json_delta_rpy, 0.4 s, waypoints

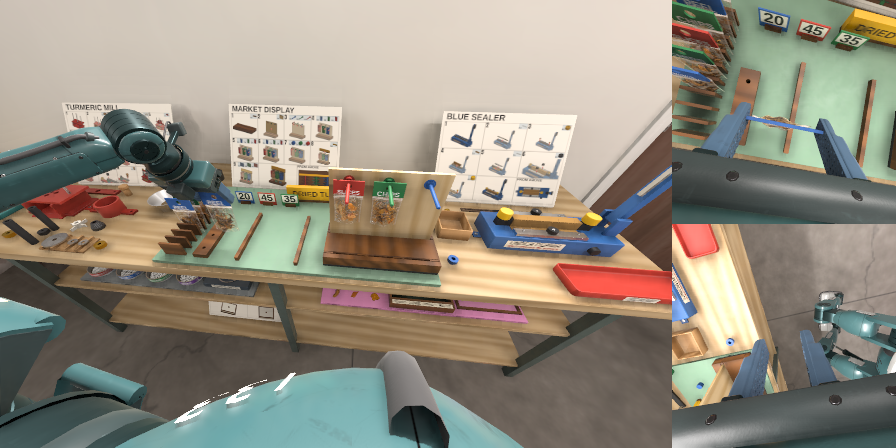R 366 -342 333, -1 0 -100, -99 -14 1, 35. L 468 411 178, 49 7 -87, 14 -99 0, 69. Base. Head 14 42. Camera 111 20 487, 72 18 -67, 24 -97 0

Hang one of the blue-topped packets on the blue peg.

{"right": {"position": {"x": -0.1, "y": 0.0, "z": 0.0}}, "left": {"position": {"x": -23.6, "y": -145.4, "z": 26.0}, "rotation": {"roll": -0.2, "pitch": 0.1, "yaw": -0.1}, "grip": 0.56}, "head": {"pan": 0.2, "tilt": 0.1}}
